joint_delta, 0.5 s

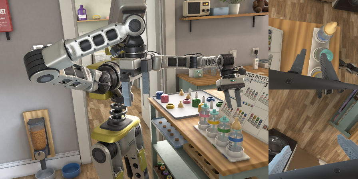R joints -3 112 34 112 -57 108 -145, 304 -353 367, 0 0 -100, 0 100 0, 110. L joints 80 44 -72 96 -95 74 -3, 528 132 194, 27 -37 -89, -81 -59 0, 34. Torso joints 485. Base. Camera 647 -977 598, -47 83 -28, 88 48 -6

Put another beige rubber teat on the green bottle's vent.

L461678511583545536406500 B500500500
